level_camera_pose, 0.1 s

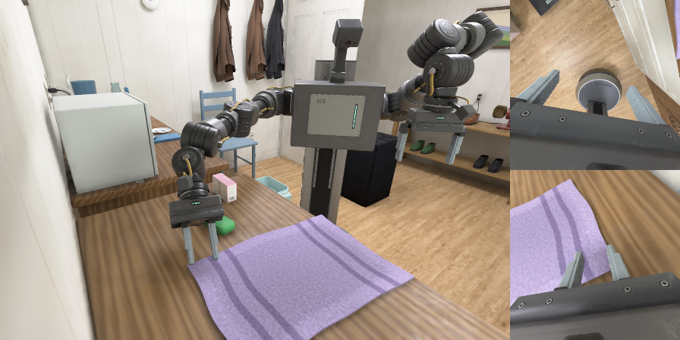R -102 380 435, 24 65 -73, -95 0 -31, 38. L 437 240 648, 0 100 0, -99 0 17, 110. Camera 1238, 0 40 92, 100 -1 0
R474595359524565427405500469038 L609560412500600500401500517110

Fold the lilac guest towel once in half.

R474598359524564427405500469038
